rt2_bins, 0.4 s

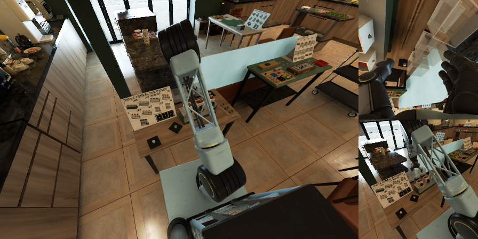R 844 -178 223, 26 -31 -91, 87 49 8, 122, tips 0 -74 176, 30 71 178, 0 72 178, -30 71 179. Base. Camera 11 182 938, 57 -18 -80, -30 -96 0

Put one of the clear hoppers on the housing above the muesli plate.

0 172 116 117 122 137 74 50 128 128 128 128 128 128 128 128 128 128 128 128 128 128 128
